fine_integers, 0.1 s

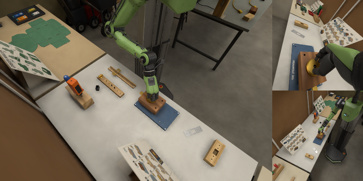R 314 -265 118, 0 0 -100, 96 -28 0, 28, tips 15 25 125, 24 68 126, 6 68 125, -10 40 66. Base. Camera 633 -543 806, -48 26 -84, 47 88 1
31380,-26467,11763,25133,18840,24,2777,1505,2523,12451,2367,6781,12550,620,6819,12499,-978,4026,6593,0,0,0

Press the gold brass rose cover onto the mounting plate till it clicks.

31378,-26486,11602,25133,18841,21,2786,1518,2528,12451,2366,6801,12555,617,6827,12496,-976,4028,6581,10,0,-2
